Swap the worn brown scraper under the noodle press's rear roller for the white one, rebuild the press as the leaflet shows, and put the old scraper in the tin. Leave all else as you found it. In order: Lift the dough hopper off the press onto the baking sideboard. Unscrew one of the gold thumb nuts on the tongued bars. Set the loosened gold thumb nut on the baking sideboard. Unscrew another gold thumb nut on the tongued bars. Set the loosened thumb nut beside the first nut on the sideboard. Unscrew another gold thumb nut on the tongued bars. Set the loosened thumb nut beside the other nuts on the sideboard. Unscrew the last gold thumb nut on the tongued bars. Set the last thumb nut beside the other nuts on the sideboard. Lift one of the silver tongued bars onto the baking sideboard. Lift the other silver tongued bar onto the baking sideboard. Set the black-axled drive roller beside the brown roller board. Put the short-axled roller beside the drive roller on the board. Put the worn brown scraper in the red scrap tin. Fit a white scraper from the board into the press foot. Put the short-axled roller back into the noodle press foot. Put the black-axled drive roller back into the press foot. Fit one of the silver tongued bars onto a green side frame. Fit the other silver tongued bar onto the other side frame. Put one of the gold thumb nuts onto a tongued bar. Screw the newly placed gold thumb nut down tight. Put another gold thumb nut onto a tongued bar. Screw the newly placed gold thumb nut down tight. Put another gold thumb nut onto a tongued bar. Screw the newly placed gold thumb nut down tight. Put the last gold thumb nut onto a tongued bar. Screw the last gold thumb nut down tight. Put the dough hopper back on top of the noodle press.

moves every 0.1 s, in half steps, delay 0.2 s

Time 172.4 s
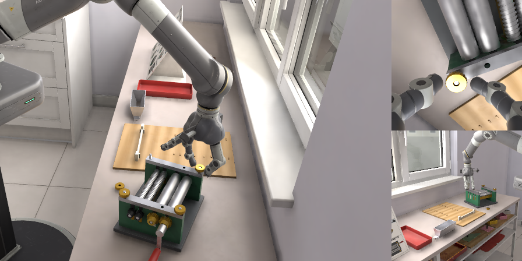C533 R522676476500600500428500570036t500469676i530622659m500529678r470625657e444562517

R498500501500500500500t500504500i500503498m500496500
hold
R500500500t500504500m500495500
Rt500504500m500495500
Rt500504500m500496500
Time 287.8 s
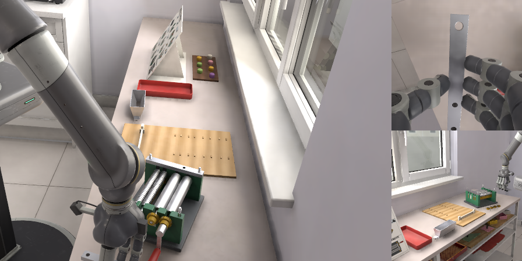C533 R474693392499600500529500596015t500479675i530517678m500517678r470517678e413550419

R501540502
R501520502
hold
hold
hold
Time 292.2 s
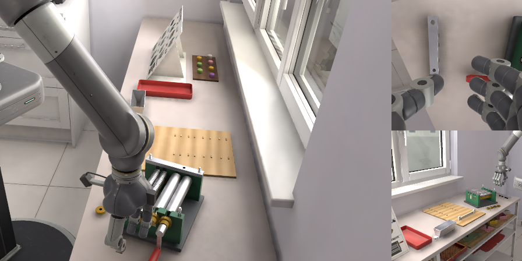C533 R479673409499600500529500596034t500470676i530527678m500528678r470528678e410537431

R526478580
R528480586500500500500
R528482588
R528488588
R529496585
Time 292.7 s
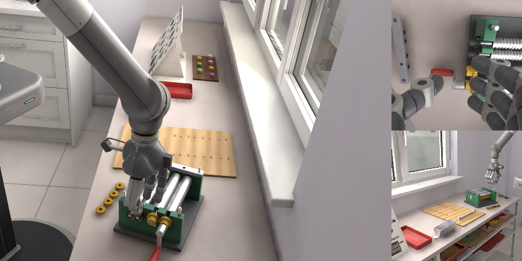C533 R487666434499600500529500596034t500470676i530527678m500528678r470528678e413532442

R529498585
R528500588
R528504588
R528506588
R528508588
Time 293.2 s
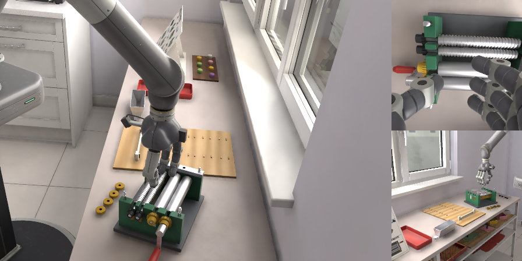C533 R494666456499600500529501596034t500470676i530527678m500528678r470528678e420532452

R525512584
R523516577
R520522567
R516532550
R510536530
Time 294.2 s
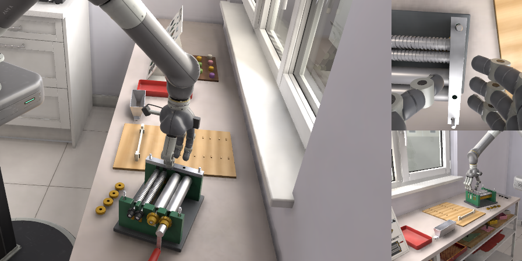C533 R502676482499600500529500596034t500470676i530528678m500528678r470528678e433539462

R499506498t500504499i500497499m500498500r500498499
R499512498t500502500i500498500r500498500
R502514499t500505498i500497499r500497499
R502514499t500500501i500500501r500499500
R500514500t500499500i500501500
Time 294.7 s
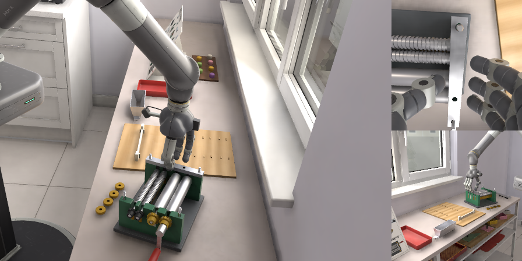C533 R502678482499600500529500596030t500473675i530525678m500526678r470526678e434540462

R499512498i500501500
R501510498t500499500
hold
R500500500
hold
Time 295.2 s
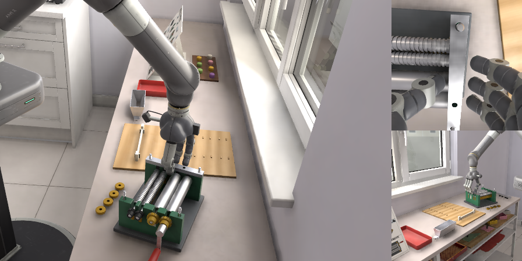C533 R502681482499600500529500596030t500472676i530526678m500526678r470526678e435542462

hold
Rt500504500i500496500m500496500r500497500
Ri500495500r500496500
Rt500504500m500496500
Rt500504500i500495500m500496500r500496500
Rt500504500i500495500m500496500r500496500
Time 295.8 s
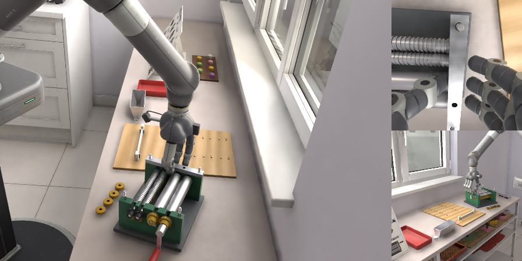C533 R502681482499600500529500596023t500476676i530521678m500522678r470522678e435542462

Rt500504500i500495500m500496500r500496500
Rt500499500i500495500m500496500r500496500
Ri500501500m500499500r500496500
Rt500504499i500498499r500499500
Rt500511497i500496498m500497499r500498499
Rt500516494i500493497m500494497r500496498
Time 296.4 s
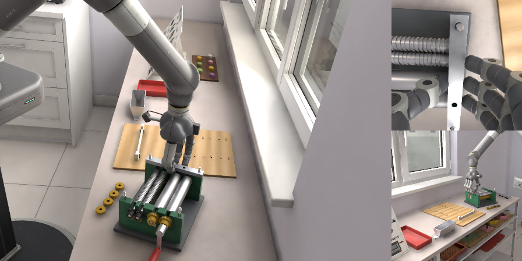C533 R502681482499600500529500596019t500476676i530518678m500518678r470518678e435542462

Ri500492497m500493497r500494497
Ri500491497m500492497
Rt500513495
Rr500493498
hold
hold
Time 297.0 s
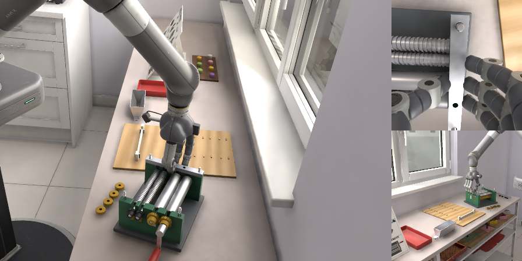C533 R502681482499600500529500596015t500480675i530518678m500518678r470518678e435542462

R500498500
R500494500
R500488500
R500486500
R500488500
R500490500
R498490501
R498488501
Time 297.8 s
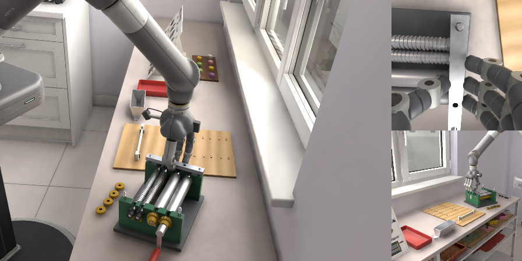C533 R502678482499600500529500596015t500480675i530518678m500518678r470518678e434540462

R500488500
R500488500
R500490500
R500490500
R500488500
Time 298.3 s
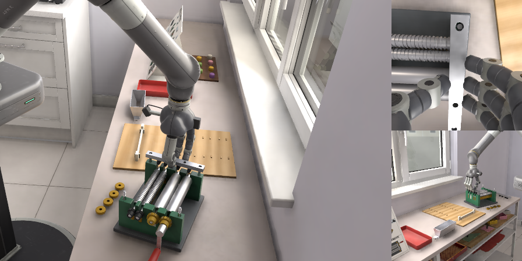C533 R502675482499600500529500596015t500480675i530518678m500518678r470518678e432539462

R500488500
R500490500
R500490500
R500490500
hold
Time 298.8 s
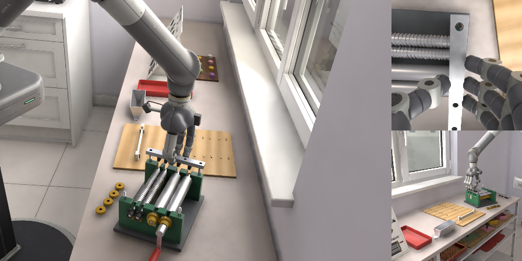C533 R502673482499600500529500596015t500480675i530518678m500518678r470518678e431538462

hold
R499500498
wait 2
R501494520
R505490542
R504490567500498500500
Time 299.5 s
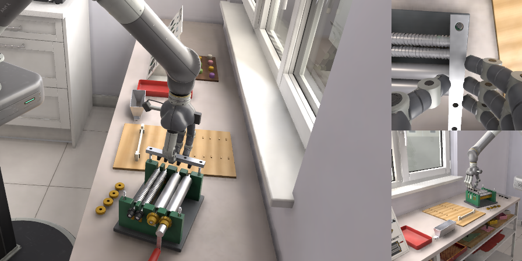C533 R502672482499600500529500596015t500480675i530518678m500518678r470518678e431537463

R500494583500494500500
R499500594500492500500
R497502596500492500500
R497504596500490500500
R499504596500490500500
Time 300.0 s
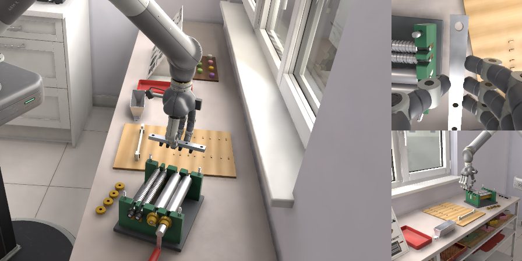C533 R502670504499600500525500597015t500480675i530518678m500518678r470518678e434538473

R497504596502492499500
R498504598502492499500r500492497
R495506597500490500500
R495508597499490498500
R495510597501492498500
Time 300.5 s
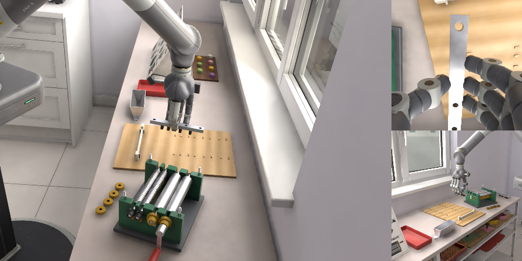C533 R501672531499600500516500599015t500480675i530518678m500518678r470518678e439543487

R495510597502492499500
R496512592500490500500
R496514592500490500500
R496514590502492499500
R495516588501492498500
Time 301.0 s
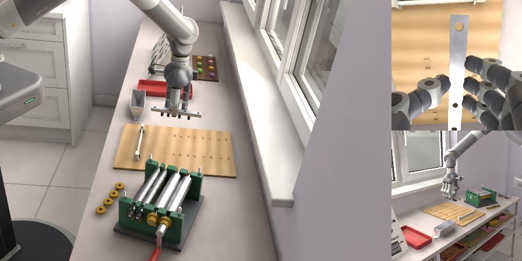C533 R500676560499600500506500600015t500480675i530518678m500518678r470518678e442551502

R495516586501490498500
R496518586502490499500
R498518583500492500500
R499522579499494498500
R502536582501496498500
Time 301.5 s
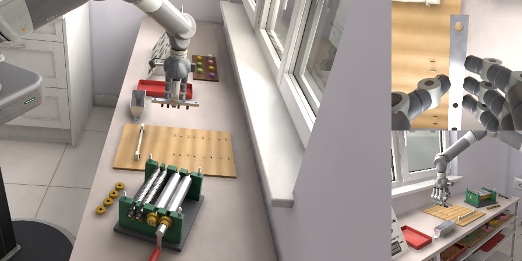C533 R499681584499600500498500600015t500480675i530518678m500518678r470518678e444563518

R503550580
R502566560
R501572535
R502564514
R502550501
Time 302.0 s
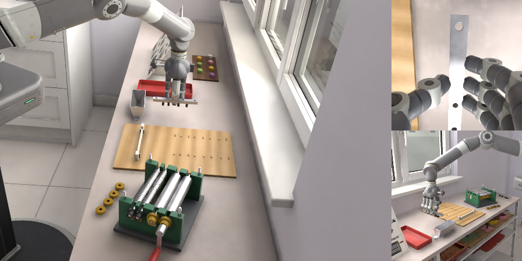C533 R499696602499600499496501600015t500480675i530518678m500518678r470518678e444583533

R499528498
hold
hold
hold
hold
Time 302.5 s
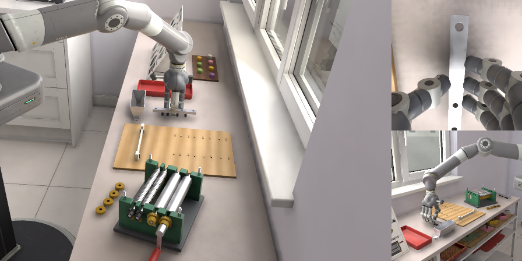C533 R499703602500600500496500600015t500480675i530518678m500518678r470518678e445587534

R500500500
R502502499
hold
R500502500
R498502501
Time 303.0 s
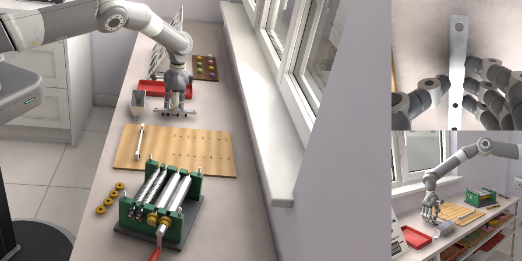C533 R499703602500600500497500600015t500480675i530518678m500518678r470518678e445588534

R498504501
R500504500
R500504500
hold
R499504498
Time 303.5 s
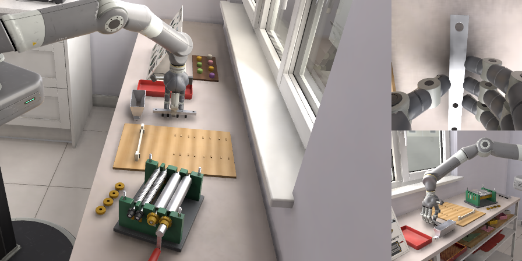C533 R499705602500600500497500600015t500480675i530517678m500518678r470518678e445589534

R499506498
R500498500
hold
hold
hold
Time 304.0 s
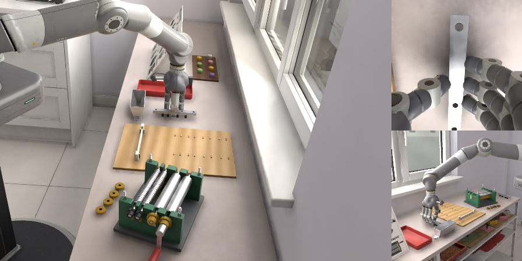C533 R499705602500600500497500600015t500480675i530517678m500518678r470518677e445589534

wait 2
R499500498t500509498i500495499m500495499r500494498
Rt500503499i500498499m500499499r500498499
Rt500499500i500501500m500501500r500501500
Rt500498499i500502500m500502500r500503500
Rt500497499i500503500m500503500r500504500
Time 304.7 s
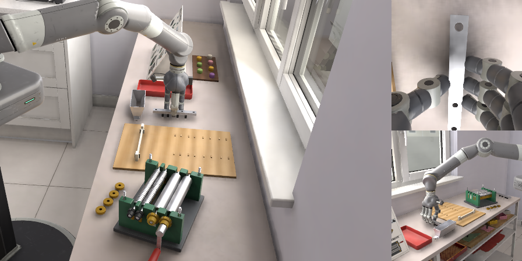C533 R499705602500600500496500600016t500479676i530518678m500518678r470518678e445589534

Rt500496500i500505500m500505500r500505500
Rt500493500i500508500m500507500r500506500
Rr500505500
hold
Rm500502500
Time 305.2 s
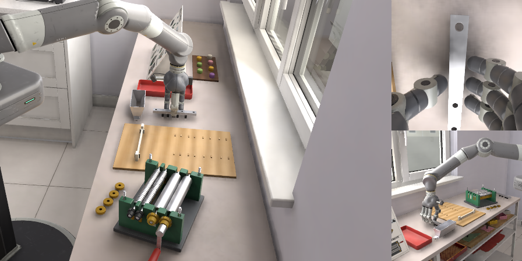C533 R499705602500600500497500600028t500473675i530525678m500525678r470525678e445589534

hold
hold
R498476501t500494500i500506500m500506500r500506500
R498452501t500493500i500507500m500507500r500508500
R500432500
R500426500499502502500
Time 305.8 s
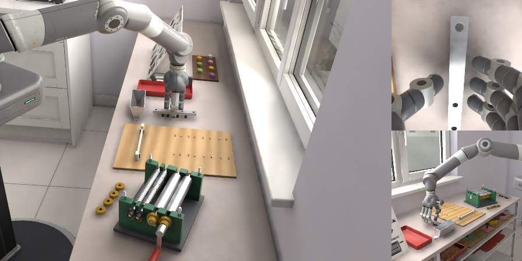C533 R499701603500600500496500600039t500468675i530530678m500530678r470529678e444585533

R500432494497514503500
R501446487495526504500
R501454475493532504500
R502458462492532502500
R503460451494532502500
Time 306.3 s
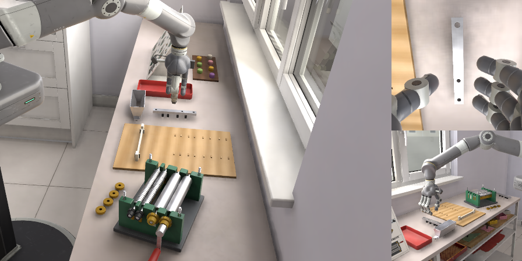C533 R499684600498600498510502599047t500463675i530534678m500534678r470535678e442575532

R503464443495532504500
R504468437493532504500
R504472432492532502500
R505474428492532502500
R503478427495532504500
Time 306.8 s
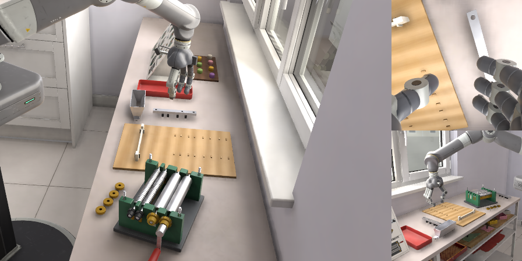C533 R500674586495600493540508591048t500463675i530534678m500534678r470535678e441563524

R505480428495532504500
R506482430493530504500
R506486430494528508500
R505488428494528510500
R506488422494526510500
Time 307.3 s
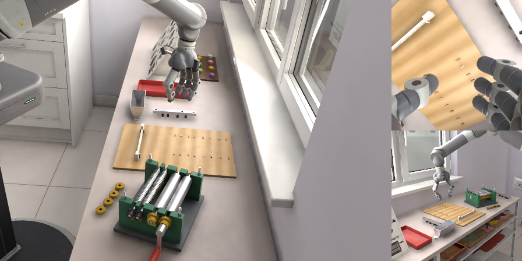C533 R501668566490599490565514575048t500463675i530534678m500534678r470535678e441556515

R507488419496526509500
R508488417497526511500
R509490411495526512500
R510492408494526510500
R508492407496526509500
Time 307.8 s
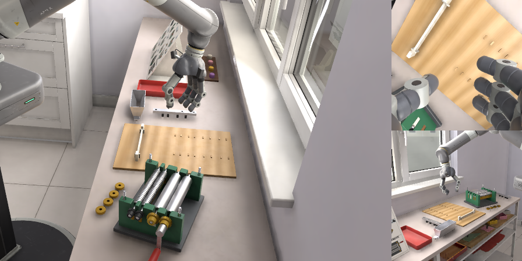C533 R503665544478597490580524555048t500463675i530534678m500534678r470535678e443553505

R509490404496526509500
R511490404497526511500
R511494404497526511500
R509496402494526510500
R509496402494526510500
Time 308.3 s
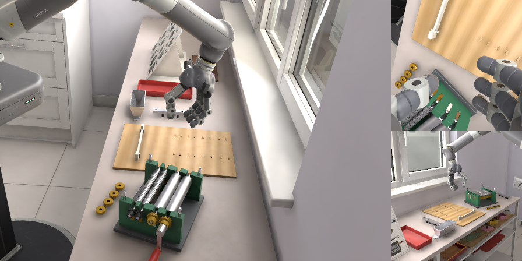C533 R506662518467594494589533532048t500463675i530534678m500534678r470535678e446553493

R511494402496526509500
R511496402496526509500
R509498404497526511500
R507500405495526512500
R507500405494526510500
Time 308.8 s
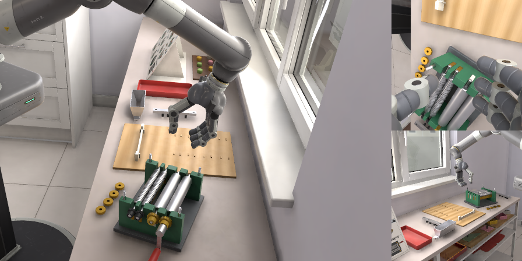C533 R509661491458591500590542507048t500463675i530534678m500534678r470535678e450558481

R504502401500524515500
R499504397503522520500
R494512396504522522500
R490516403504522522500
R490530426503518518500
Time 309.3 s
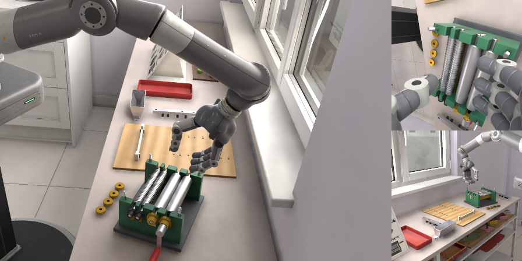C533 R510661464447584511583555486048t500463675i530534678m500534678r470535678e455574467

R493544452502512514500
R494552477
R496552493
R497530497500500500500
hold
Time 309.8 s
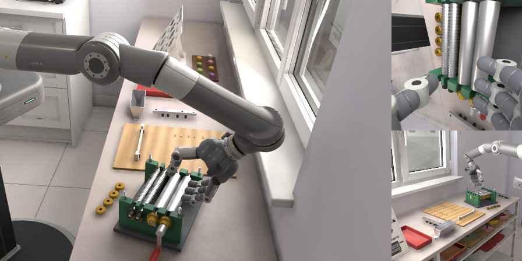C533 R508671449438576519573565478048t500463675i530534678m500534678r470535678e459595459

R500500500
hold
R500502500
R500510500
R500520500
